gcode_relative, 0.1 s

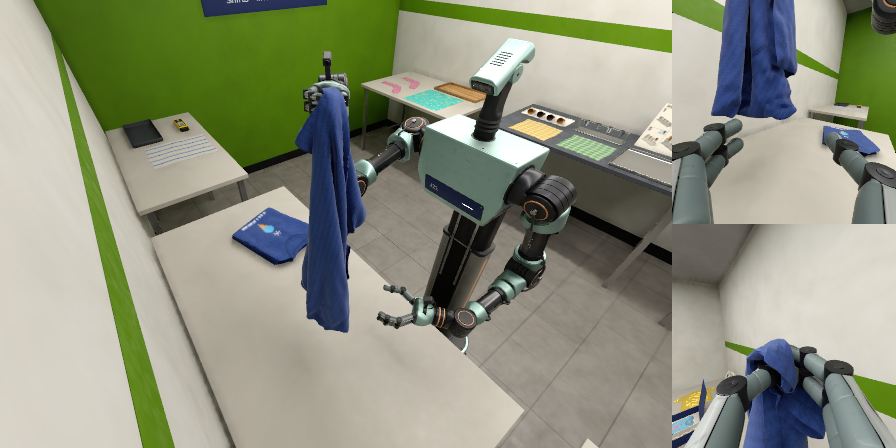R 590 -46 1680, 63 75 20, 77 -64 -1, 0, tips 0 -4 146, 12 7 147, -12 6 147. L 462 76 1069, 62 -78 8, -78 -62 0, 90, tips 0 54 146, 12 -53 146, -12 -53 147. Base. Camera 912 438 1895, -44 -61 -67, -81 59 0

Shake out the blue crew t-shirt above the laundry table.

T1 G91 G1 X4.1 Y0.4 Z-0.6 A-0.1 B-0.2 C-1.5 S0.0
T2 G91 G1 X4.8 Y-1.8 Z-0.4 A0.0 B0.0 C1.5 S88.8
T2 M100 (thumb) 0.0 -1.2 0.0
T2 M100 (index) 0.0 1.5 0.1
